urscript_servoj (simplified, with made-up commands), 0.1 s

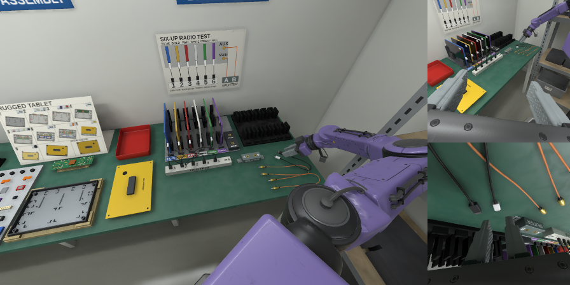R joints 82 112 58 74 -13 -54 -78, 274 -697 867, 55 19 -81, -29 96 2, 23. L joints 149 108 41 127 -14 -76 128, 383 217 1187, 13 -95 -29, -98 -8 -18, 94. Torso joints 817. Base. Head -42 47. Camera 109 -54 1533, 51 -46 -73, -67 -74 0
right: servoj([1.4249, 1.9524, 1.0162, 1.2887, -0.2253, -0.9366, -1.3580])
right: rq_move(193)
left: servoj([2.6034, 1.8816, 0.7099, 2.2223, -0.2429, -1.3346, 2.2402])
left: rq_move(0)
set_torso([0.817])
set_base([0.000, 0.000, 0.0000])
set_head([-0.7380, 0.8193])

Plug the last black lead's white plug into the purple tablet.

right: servoj([1.4206, 1.9504, 1.0159, 1.2859, -0.2419, -0.9247, -1.3714])
set_base([0.000, 0.000, -0.0002])
